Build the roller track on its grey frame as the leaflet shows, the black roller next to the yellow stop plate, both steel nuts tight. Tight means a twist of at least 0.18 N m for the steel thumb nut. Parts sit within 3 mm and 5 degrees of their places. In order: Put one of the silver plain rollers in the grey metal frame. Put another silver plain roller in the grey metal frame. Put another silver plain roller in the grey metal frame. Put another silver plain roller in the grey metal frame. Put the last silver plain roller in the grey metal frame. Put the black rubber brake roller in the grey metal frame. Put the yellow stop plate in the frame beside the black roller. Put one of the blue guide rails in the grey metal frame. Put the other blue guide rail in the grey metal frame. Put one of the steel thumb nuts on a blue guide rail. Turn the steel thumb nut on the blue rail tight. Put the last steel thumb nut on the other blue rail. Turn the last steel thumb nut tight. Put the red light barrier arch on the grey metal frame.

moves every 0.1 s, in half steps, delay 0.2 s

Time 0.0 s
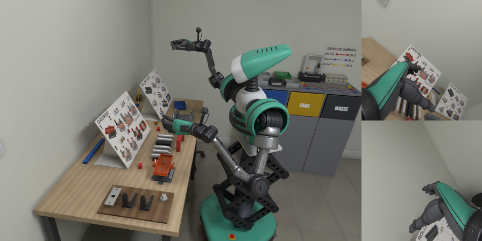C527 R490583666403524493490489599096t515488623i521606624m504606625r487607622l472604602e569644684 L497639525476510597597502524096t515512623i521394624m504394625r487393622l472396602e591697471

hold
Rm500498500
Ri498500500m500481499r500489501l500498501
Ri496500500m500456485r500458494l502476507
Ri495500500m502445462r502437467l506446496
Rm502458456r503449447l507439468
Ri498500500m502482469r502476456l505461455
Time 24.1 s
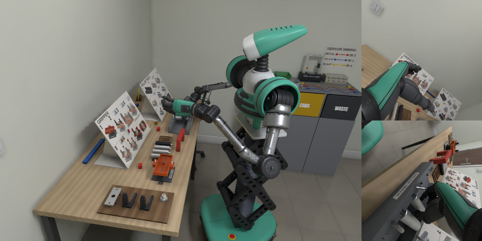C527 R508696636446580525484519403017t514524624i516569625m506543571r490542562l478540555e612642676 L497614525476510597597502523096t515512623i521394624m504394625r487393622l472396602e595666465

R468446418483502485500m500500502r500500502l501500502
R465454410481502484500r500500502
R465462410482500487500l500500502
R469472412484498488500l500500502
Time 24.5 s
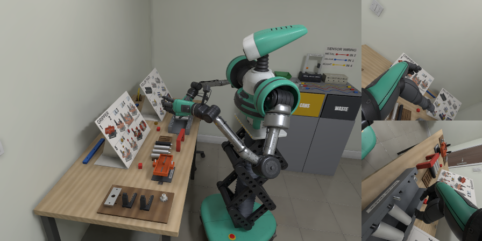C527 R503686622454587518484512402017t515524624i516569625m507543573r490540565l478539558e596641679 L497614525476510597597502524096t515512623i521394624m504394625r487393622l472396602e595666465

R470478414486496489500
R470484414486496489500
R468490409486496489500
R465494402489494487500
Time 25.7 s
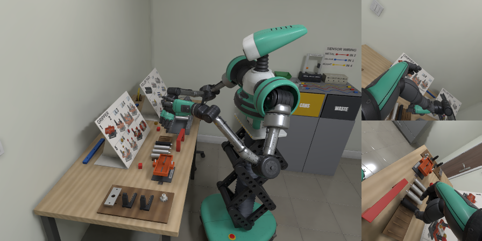C527 R484683564485599506491505401017t515524624i516569625m507543574r490540566l478539560e544656639 L497614525476510597597502524096t515512623i521394624m504394625r487393622l472396602e595666465

R468536402512504479500
R473538412510504483500
R478540424509504485500
R483536443507504488500
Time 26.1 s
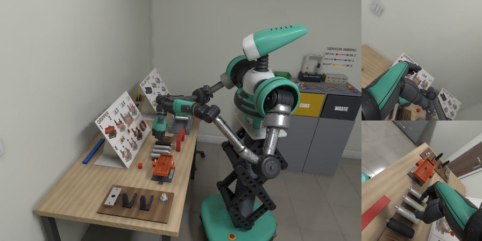C527 R478689544501599514491514401017t515524624i516569625m507543574r490540566l478539560e534650616 L497614524476510597597502524096t515512623i521394624m504394625r487393622l472396602e595666465

R489528461504504493500
R492518479502502497500
R496510491
hold
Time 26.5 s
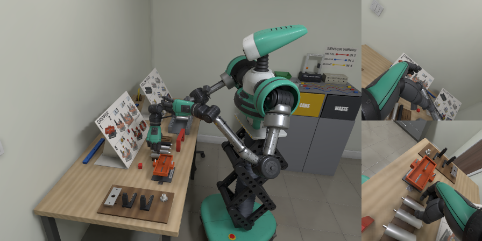C527 R475696533510598519490520403017t515524624i516569625m507543574r490540566l478539560e532645602 L497614524476510597597502523096t515512623i521394624m504394625r487393622l472396602e595666465

hold
hold
hold
R501508503500502500500
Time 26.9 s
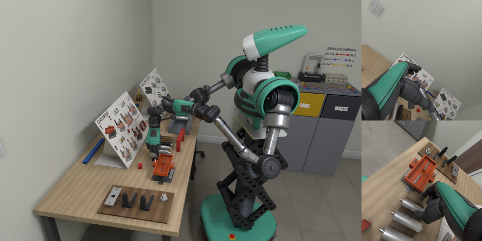C527 R475696532510598519490520403017t515524624i516569625m507543574r490540566l478539560e532645602 L497614524476510597597502523096t515512623i521394624m504394625r487393622l472396602e595666465

R500514504
R498524508
R497526510
R498530508
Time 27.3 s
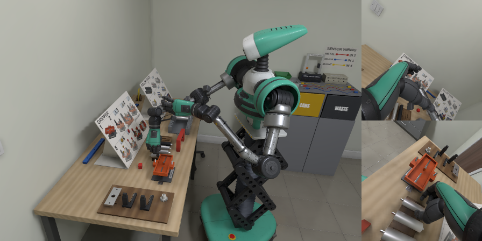C527 R475699533510598519489520403017t515524624i516569625m507543574r490540566l478539560e532646602 L497614524476510597597502523096t515512623i521394624m504394625r487393622l472396602e595666465

R500528507500502500500
R501522505
R500516504
R499508502i499501501
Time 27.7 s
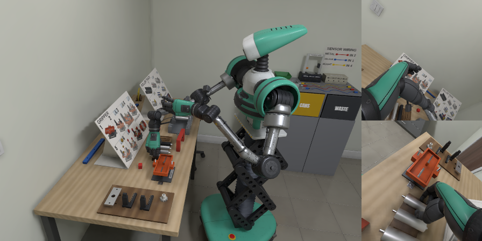C527 R475705535510598519489520403017t515524624i516569625m507543574r490540566l478539560e533647602 L497614524476510597597502523096t515512623i521394624m504394625r487393622l472396602e595666465

R501508503
hold
Rt500505500i499498501
Ri500497500
Rt500502500i500496500
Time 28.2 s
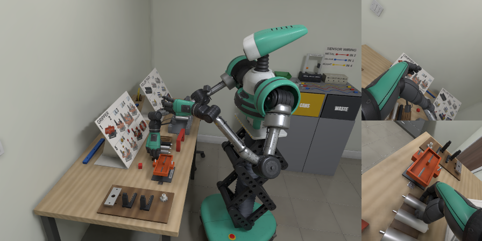C527 R475705534510598518489519403016t515524624i515567625m507543574r490540566l478539560e533647602 L497614524476510597597502523096t515512623i521394624m504394625r487393622l472396602e595666465

Rt500504499i500497499
Rt501510498i501492498m500500498r500501498l501500498
Rt501516496i502487496m500500497r500500497
R498498503t501517495i502487495m500500497l501500497
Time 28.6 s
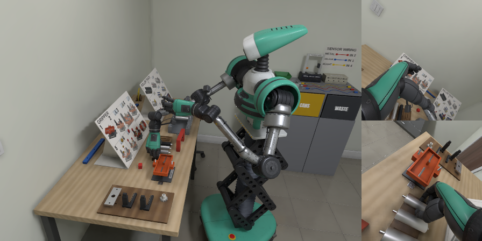C527 R475705534510598518489519403012t515526624i515563625m507543574r490540566l478539560e533647602 L497614524476510597597502523096t515512623i521394624m504394625r487393622l472396602e595666465

R499480502500500500500t501517495i502486495m500500497r500500497
R496454507499500502500m500500497r500500497l501500498
R495426516m500500497r500500497l501500498
R495414536497502501500m500500497r500500497l500500498
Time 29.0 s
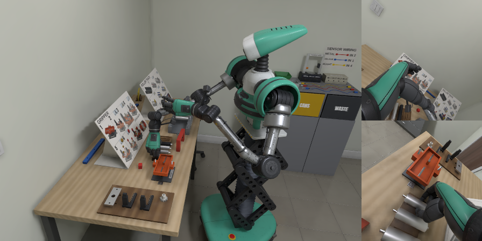C527 R474703535510598518489519403009t515528624i515563624m507543570r490540563l479539556e533647603 L497614524476510597597502523096t515512623i521394624m504394625r487393622l472396602e595666465

R497414559497502501500
R503428581498502499500m500500497r500501497l500500498
R506442595498502499500
R512458605
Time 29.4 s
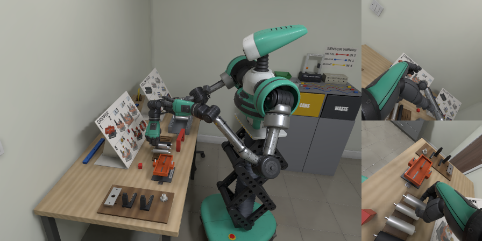C527 R474687543509598517487518402009t515528624i515563624m507543567r490540560l479540554e532647614 L497614524476510597597502523096t515512623i521394624m504394625r487393622l472396602e595666465

R518470611m500501498r500501498l500501498
R524478612501502498500
R531484612
R536490612m500501499r499502499l500501499
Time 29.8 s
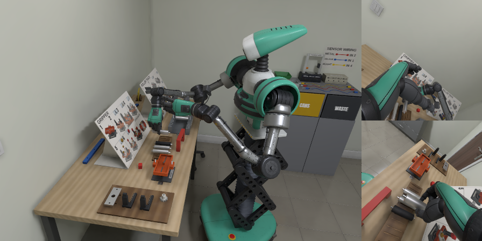C527 R476678564509598516487517402010t515528624i515563624m507544564r490541557l479540552e536649631 L497614524476510597597502523096t515512623i521394624m504394625r487393622l472396602e595666465

R538494611
R542498609
R546502607502502497500
R549506606
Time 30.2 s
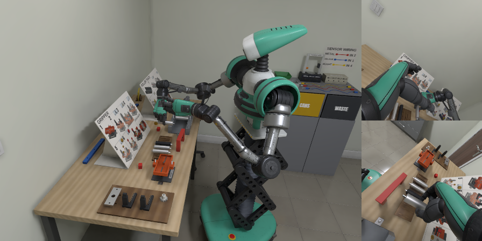C527 R483676586509598516486517402010t515528624i515563624m507545563r490543556l478541551e545650649 L497614524477510597597502523096t515512623i521394624m504394625r487393622l472396602e595666465

R551512605
R555518603
R556524598501500498500
R552528589
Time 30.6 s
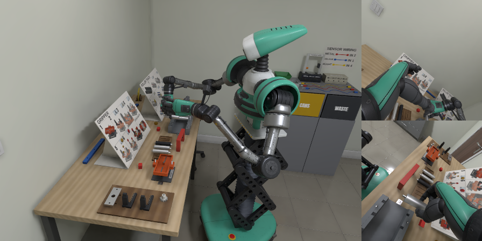C527 R493678606509598517485518403010t515528624i515563624m507545563r490543556l478541551e559648665 L497614524477510597597502523096t515512623i521394624m504394625r487393622l472396602e595666465

R546532576504500498500
R537530559
R525524540
R516516524
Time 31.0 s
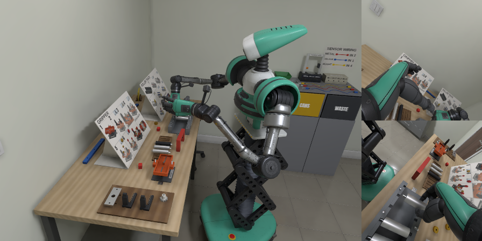C527 R503684623510598518485519403010t515528624i515563624m507545563r490543556l478541551e573642676 L497614525476510597597502523096t515512623i521394624m504394625r487393622l472396602e595666465

R507508511
hold
hold
hold
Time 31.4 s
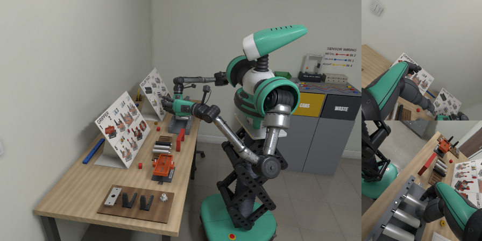C527 R505686627510598518485520403010t515528624i515563624m507545563r490543556l478541551e576640677 L497614525476510597597502523096t515512623i521394624m504394625r487393622l472396602e595666465

hold
R501508503502504508500
R501514503504504516500
R502520504504504521500
R502518504502504520500
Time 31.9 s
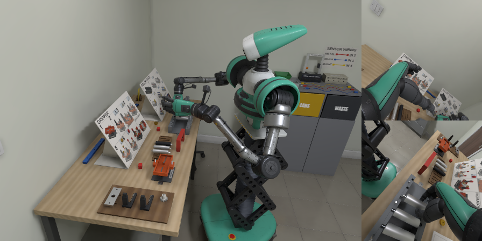C527 R505688628506598519483520404010t515528624i515563624m507545563r490543556l478541551e578640678 L497614525476510597597502523096t515512623i521394624m504394625r487393622l472396602e595666465

R501518503502504513500
R500516500
R503514499
R505514499
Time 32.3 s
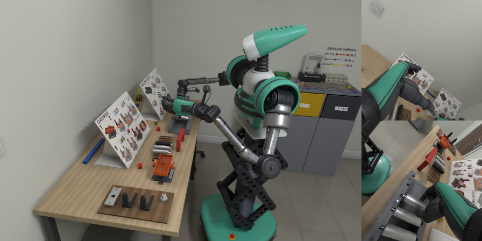C527 R505692628497598521479520404010t515528624i515563624m507545563r490543556l478541551e583640679 L497614525476510597597502523096t515512623i521394624m504394625r487393622l472396602e595666465

R505512499
R505512499499500497500
R503514499499500490500
R497516501498500485500
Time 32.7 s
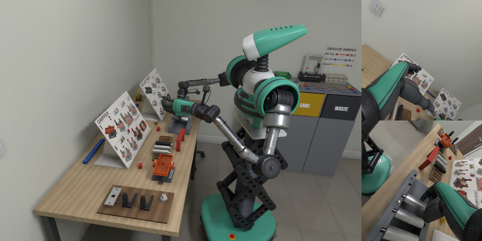C527 R506694628498598520479520404010t515528624i515563624m507545563r490543556l478541551e584641679 L497614525476510597597502523096t515512623i521394624m504394625r487393622l472396602e595666465

R495518501495500481500
R495516501495500481500
R496510500498500487500
R498504499
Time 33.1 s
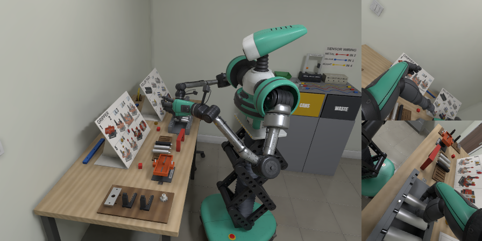C527 R506698628509598518481519404010t515529624i515563624m507545563r490543556l478541551e579643676 L497614524476510597597502523096t515512623i521394624m504394625r487393622l472396602e595666465

hold
hold
hold
Rt501508498i501492498
Rt501500500i500499500
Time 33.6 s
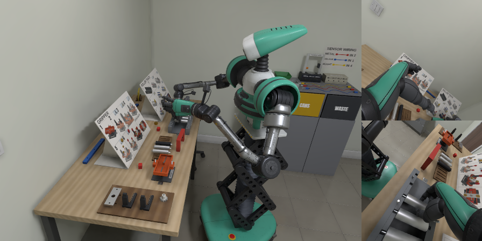C527 R505698628511598518482520404010t515529624i515563624m507545563r490543556l478541551e577644676 L497614525476510597597502523096t515512623i521394624m504394625r487393622l472396602e595666465

Rt500499500i500501500
Rt500498500i500501500
Ri500502500
Rt500499500
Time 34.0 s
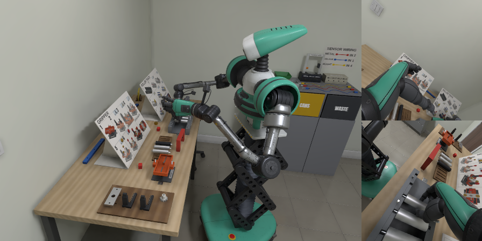C527 R505698628511598518482520404013t515527624i515565625m507545563r490543556l478541551e577644676 L497614524476510597597502523096t515512623i521394624m504394625r487393622l472396602e595666465

hold
Rt500499500i500501500m500499504r500499502l500499501
R499492497i500502500m500499506r500498506l501498505
R497476489r500499505l501499504
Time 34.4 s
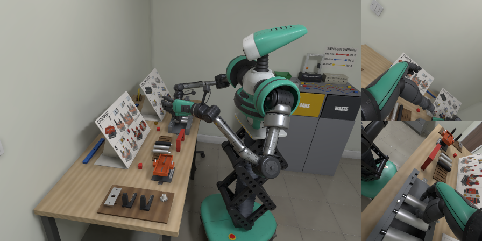C527 R505698628511598518482520404015t514526624i515566625m507545563r490543556l478541551e577644676 L497614525476510597597502523096t515512623i521394624m504394625r487393622l472396602e595666465

R491458472502498504500i500502500m499500504r500499503l501498504
R485444451504496509500t501499500m499501504r500500502l500499504
R477440428506496513500r500500502
R471444408507496516500m500500502r500500502l500501503
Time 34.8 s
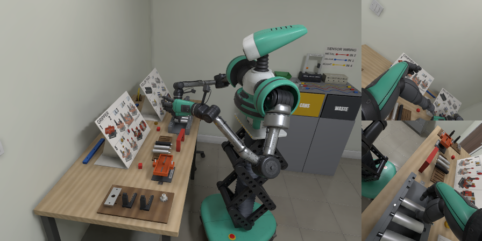C527 R504691623508598520482521404016t515525624i515569625m506544570r490541561l478539556e574644675 L497614525476510597597502523096t515512623i521394624m504394625r487393622l472396602e595666465

R466456396508496518500m500500502r500500502l501500502
R465468391506496522500r500500502l501500501
R464480388506496525500m500500502r500500502
R465488386506496525500
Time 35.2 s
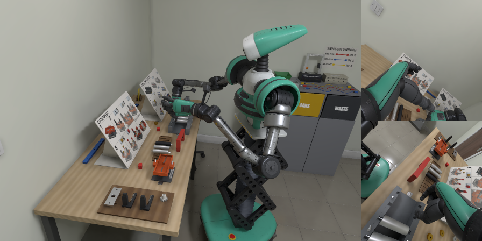C527 R497682604496597525482524405017t515524624i515569625m506544572r490541564l479539559e563649667 L497614525476510597597502523096t515512623i521394624m504394625r487393622l472396602e595666465

R465496386506494525500r500499501
R465504386504494525500m500499501
R467512387504492528500
R469520388503490530500
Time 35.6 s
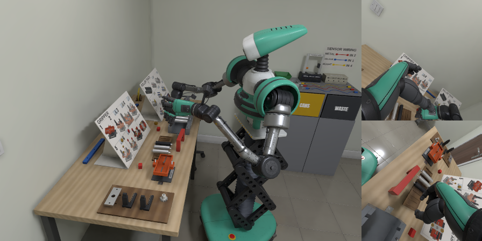C527 R489681582479594529481525405017t515524624i515569625m506544574r490540566l479539559e552654652 L497614525476510597597502523096t515512623i521394624m504394625r487393622l472396602e595666465

R469528391502488532500
R470538394501488533500
R475544401501486533500
R481552414499484532500
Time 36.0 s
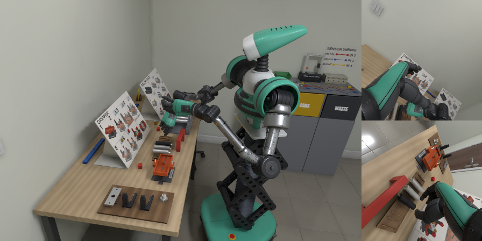C527 R482686560459587529483523404017t515524624i515569625m506543574r490540566l479539559e546658637 L497614524476510597597502523096t515512623i521394624m504394625r487393622l472396602e595666465

R485550435498484527500
R490544459498486522500
R494530478499490513500
R498518492499496506500
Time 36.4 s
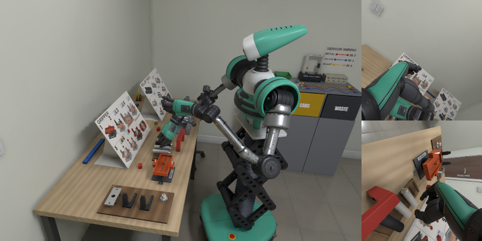C527 R478694545441577524488521403017t515524624i515569625m506543574r490540566l479539559e547661630 L497614524476510597597502523096t515512623i521394624m504394625r487393622l472396602e595666465

R499508497
R500504500499500502500
hold
hold
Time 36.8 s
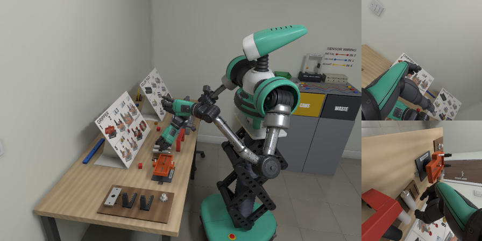C527 R478697544438575522489520403017t515524624i515569625m506543574r490540566l479539559e548662629 L497614524476510597597502523096t515512623i521394624m504394625r487393622l472396602e595666465

hold
R502506501
R502514501
R503524502
R503528502
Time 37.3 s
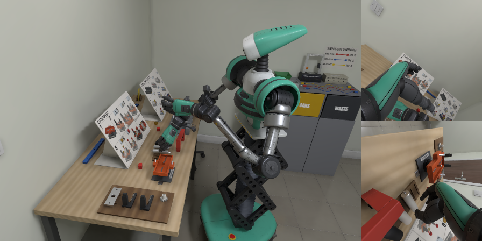C527 R478698544438575522489520403017t515524624i515569625m506543574r490540566l479539559e548663629 L497614524476510597597502523096t515512623i521394624m504394625r487393622l472396602e595666465

R502530504
R502528504
R501522503
R501516503
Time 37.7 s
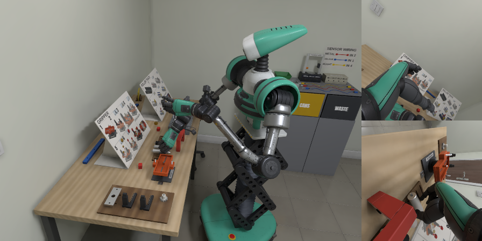C527 R478704545438575522489520403017t515524624i515569625m506543574r490540566l479539559e550664630 L497614524476510597597502523096t515512623i521394624m504394625r487393622l472396602e595666465

R501512503i500501501
Ri500502501
hold
Rt500502501i500500501
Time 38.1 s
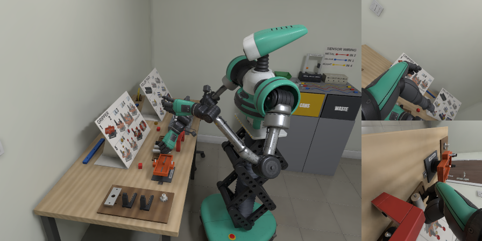C527 R479705545438575522489519402015t515524624i515567625m506543574r490540566l479539559e551664630 L498614525476510597597502523096t515512623i521394624m504394625r487393622l472396602e595666465

Rt499504501i500497501
Rt500504500
Rt500502500
Rt500506498i501495498
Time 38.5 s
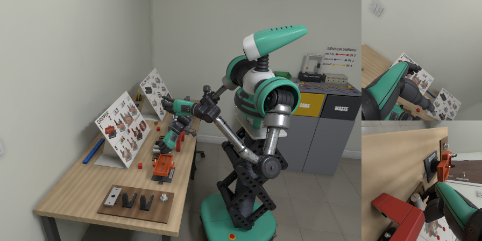C527 R479705545438575521490519402013t515526625i515566626m506543574r490540566l479539559e551664630 L498614524476510597597502523096t515512623i521394624m504394625r487393622l472396602e595666465

Rt501512497i502490497m500500497r500501498l500501498
Rt502518495i503484495r500500497l501500497
Rm500500497r500500497l501500497
R499502502t501518495i502485495m500500497r500500497l501501497
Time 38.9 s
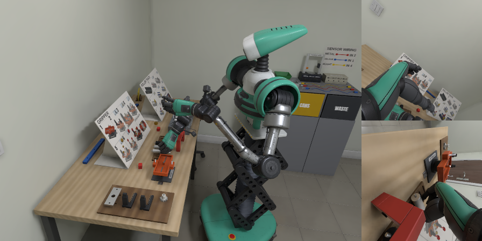C527 R479705545438575522489519402010t515528624i515563625m506543572r490541564l479539558e551664630 L497614525476510597597502523096t515512623i521394624m504394625r487393622l472396602e595666465

R499488502m500500497r500500497l501500497
R497466501502502497500m500500497l500500498
R498434503500506496500t501514496i502488496m500500497r500501497l500500498
R501412510500508493500t501512497i502489497m500500497r500501497l500500498
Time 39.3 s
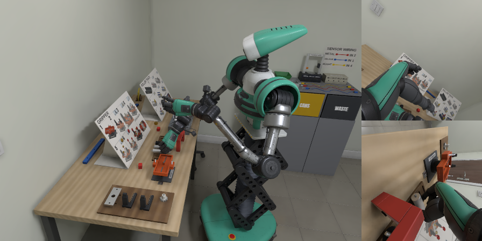C527 R478703545438576522489520403009t515529624i515563625m506543568r490540560l479539554e550664630 L497614524476510597597502523096t515512623i521394624m504394625r487393622l472396602e595666465

R504402525499510490500t501511497i501491497m500500497l500501498
R505402543498510485500t501512497i502489497m500500497r500501498
R512410563494508483500t501514496i502487496m500501498l500501499
R516422579491506483500t501516495i502485495m500501498l500501499
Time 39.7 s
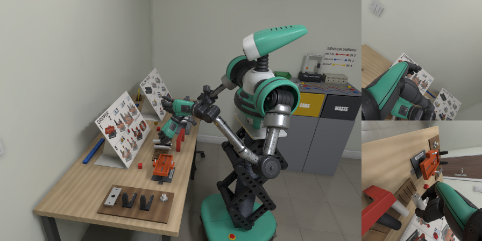C527 R479685550445580525485520403010t515529624i515563625m507543565r490541557l479540552e546660632 L497614524476510597597502523096t515512623i521394624m504394625r487393622l472396602e595666465

R521440594489502487500m500501499r499501499
R525454603487500490500m500501499l500501499
R531472609487498495500r500501499
R533484613488496497500
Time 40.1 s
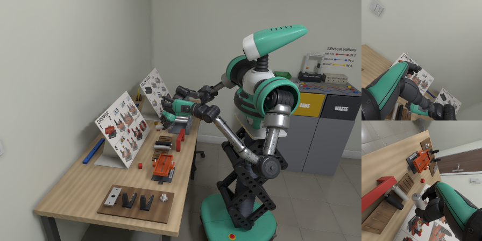C527 R483672567453586520485514402010t515529624i515563625m507545563r490542556l478541551e549656646 L497614524476510597597502523096t515512623i521394624m504394625r487393622l472396602e595666465

R536500612490496501500e590464607
R537508610492498505500e597452602
R537518601498498508500
R536526591502498508500
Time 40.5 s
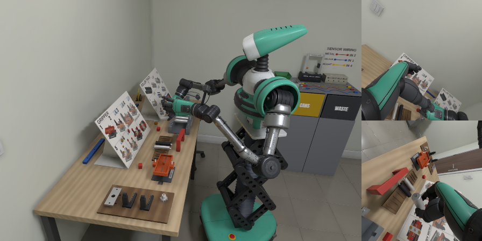C527 R490671588452587512487506401010t515529624i515563625m507545563r490543556l478542551e565649668 L497614525476510597597502523096t515512623i521394624m504394625r487393622l472396602e595666465

R535530579505500508500
R532532568509500505500
R531532558510500506500e556456527
R532536552513500505500e563492512
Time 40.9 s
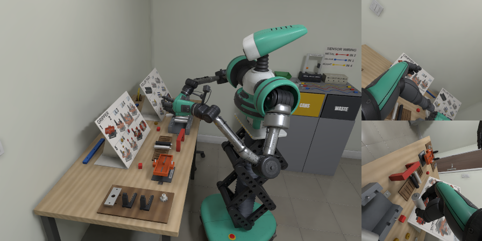C527 R496676604447584513487508401010t515529624i515563625m507545563r490543556l478542551e581633682 L497614525477510597597502523096t515512623i521394624m504394625r487393622l472396602e595666465

R536540549515502509500
R536538545515504509500
R531532535514504508500
R523522523512502507500
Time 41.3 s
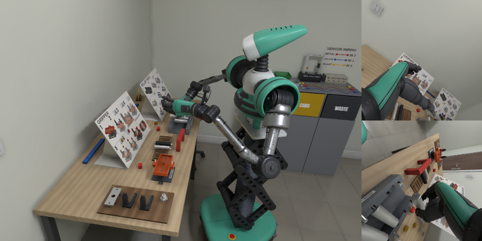C527 R503683614442579521486515402010t515529624i515563625m507545563r490543556l478542551e595634683 L497614524477510597597502523096t515512623i521394624m504394625r487393622l472396602e595666465

R512512512
R504506505t501510497i502489497
Rt501506499i501494499
R503500499500502500500
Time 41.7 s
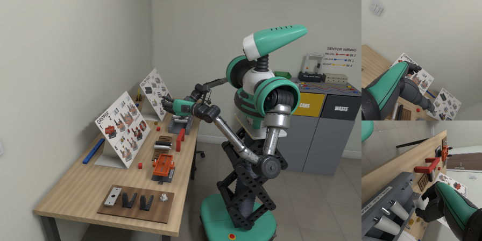C527 R505686618439575525485520403010t515529624i515563625m507545563r490543556l478542551e601636681 L497614524476510597597502523096t515512623i521394624m504394625r487393622l472396602e595666465

Ri501493498m500500501l500500501
hold
hold
hold
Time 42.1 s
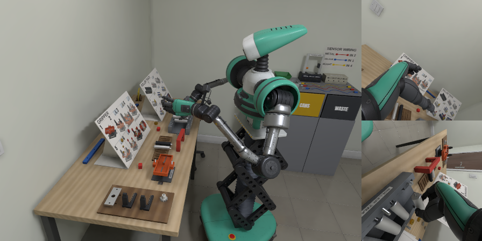C527 R506687618440575526484520403011t516528624i515564625m507545563r490543556l478542551e601636681 L497614525476510597597502523096t515512623i521394624m504394625r487393622l472396602e595666465

R500504500500498496500
R501510498498496492500
R502514497497496489500
R504514498498496487500
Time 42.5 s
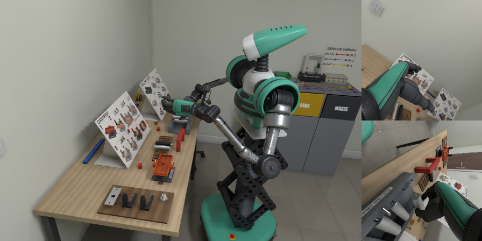C527 R506688617441577525486520403011t516528624i515564625m507545563r490543556l478542551e600635682 L497614524476510597597502523096t515512623i521394624m504394625r487393622l472396602e595666465

R504514498498496487500
R501514498497496489500
R500514500498498492500
R500514500
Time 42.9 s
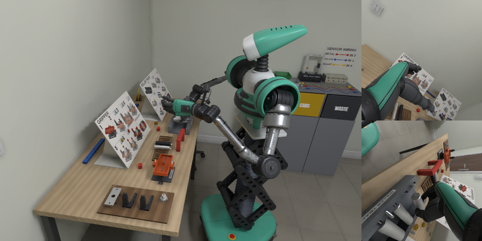C527 R507691617447582522490520402011t516528624i515564625m507545563r490543556l478542551e595633683 L497614525476510597597502523096t515512623i521394624m504394625r487393622l472396602e595666465

R497514501
R495512501
R495512501499500502500
R496514500500500504500
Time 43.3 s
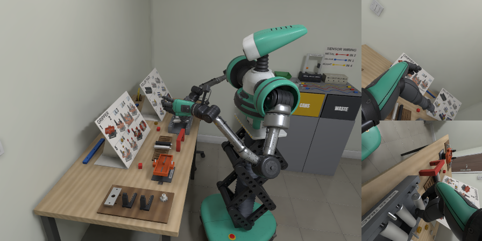C527 R506694617449583522490520402011t516528624i515564625m507545563r490543556l478542551e593632683 L497614525476510597597502523096t515512623i521394624m504394625r487393622l472396602e595666465

R498514499501500510500
R503514499502500515500
R504518500505500519500t499508498r500500501l501500500
R505520499503500518500
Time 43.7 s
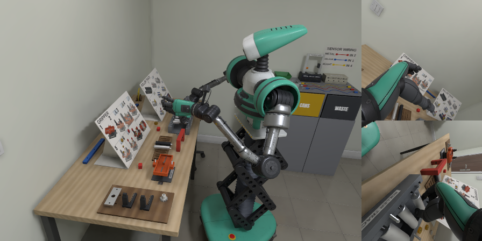C527 R506696617444580522489519402011t516528625i515564625m507545563r490543556l478542551e596635682 L497614524476510597597502523096t515512623i521394624m504394625r487393622l472396602e595666465

R503512499502500513500t499507498
R503504499
hold
hold
